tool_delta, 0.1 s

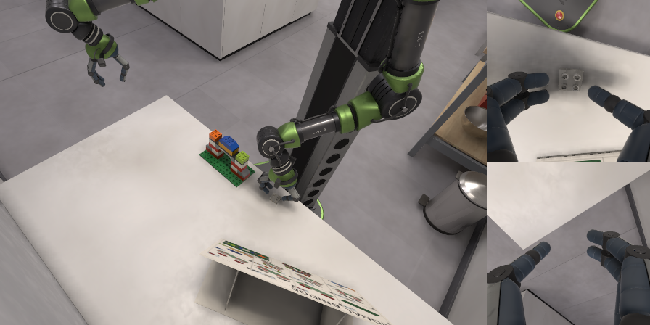R -369 665 812, 1 100 1, -94 1 -34, 46, tips 0 -33 146, 12 31 146, -12 31 146. L 202 848 509, 0 100 0, 83 0 -56, 44, tips 0 31 129, 12 -30 130, -12 -30 131. Base. Camera 1629, 9 80 60, 99 -11 0

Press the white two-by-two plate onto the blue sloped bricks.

R500500500500500500500t500500499i500500500m500500500 L500500507500500500478t500489500i500511500m500511500 B500500500
